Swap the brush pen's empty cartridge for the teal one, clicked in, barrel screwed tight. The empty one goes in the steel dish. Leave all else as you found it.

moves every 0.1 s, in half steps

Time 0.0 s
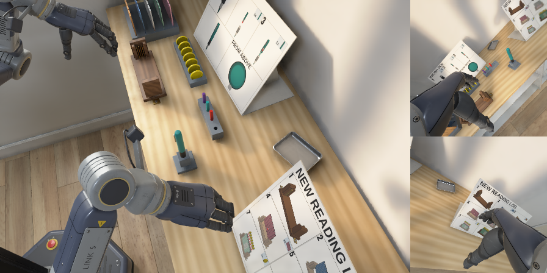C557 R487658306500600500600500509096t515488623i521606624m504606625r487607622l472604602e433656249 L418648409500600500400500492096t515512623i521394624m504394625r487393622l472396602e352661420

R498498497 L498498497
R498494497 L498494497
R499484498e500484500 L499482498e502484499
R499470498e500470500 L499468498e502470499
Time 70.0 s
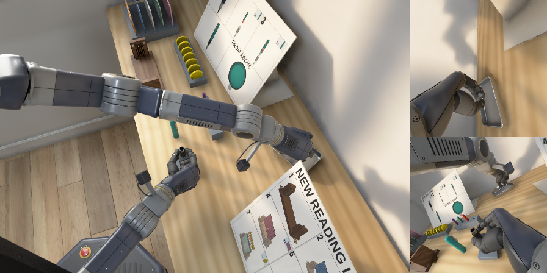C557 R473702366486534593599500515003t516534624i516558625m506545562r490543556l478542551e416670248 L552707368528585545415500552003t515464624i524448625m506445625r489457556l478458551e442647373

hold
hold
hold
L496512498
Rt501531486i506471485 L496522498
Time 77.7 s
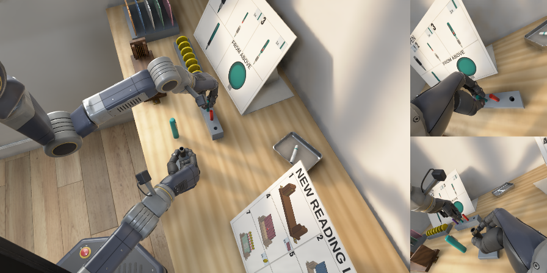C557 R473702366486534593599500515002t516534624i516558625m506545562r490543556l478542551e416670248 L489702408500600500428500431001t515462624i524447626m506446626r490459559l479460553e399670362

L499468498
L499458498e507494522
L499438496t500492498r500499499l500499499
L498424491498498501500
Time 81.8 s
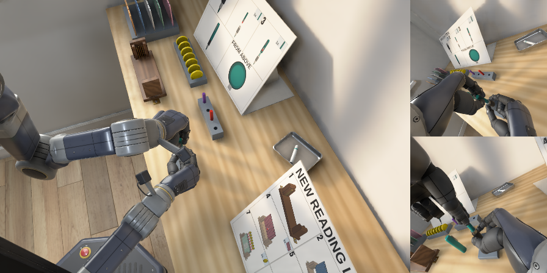C557 R473702366486534593599500515002t516534624i516558625m506545562r490543556l478542551e416670248 L473686364501600508454507412001t515462624i524447626m506446626r490458556l478458551e390672347

L498506497
L499506498
L497508500
hold
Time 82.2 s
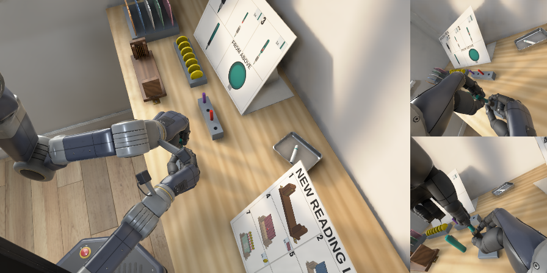C557 R472703366486535593599500515002t515534624i516558625m506545562r490543556l478542551e416670248 L472687365501600508454507412000t515462624i524447626m506447625r490458556l478458551e389672346

hold
L499498496
L499494496
L500494497
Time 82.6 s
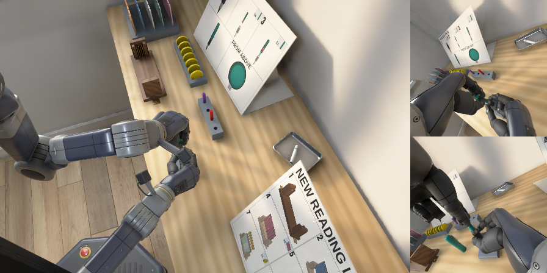C557 R472703366486534593599500515002t515534624i516558625m506545562r490543556l478542551e416670248 L473687365501600508454507411001t515462624i524447626m506446626r490458556l478458551e390672346

L500492497
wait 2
Lt499493498i499505498
hold
Lt499492497m500505497
L498494497
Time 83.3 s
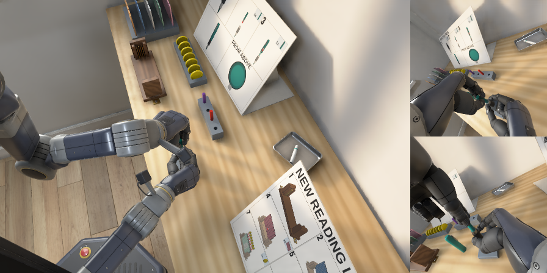C557 R472703366486534593599500515002t515534624i516558625m506545562r490543556l478542551e416670248 L473686365501600508454507411001t515463624i524448625m506446626r490458556l478458551e390672347

hold
hold
hold
hold
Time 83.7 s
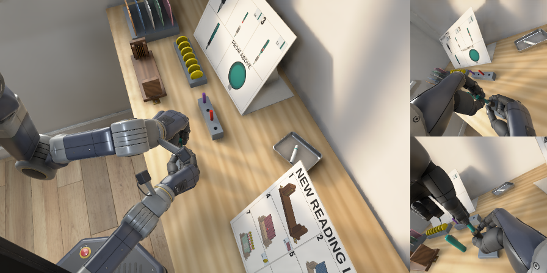C557 R472703366486534593599500515002t515535624i516558625m506545562r490543556l478542551e416670248 L473686365501600508454508412000t514463624i524448625m506446625r490458556l478458551e390672347

L498494497
L499488496t501492498m500505498
L499486496
L500486497
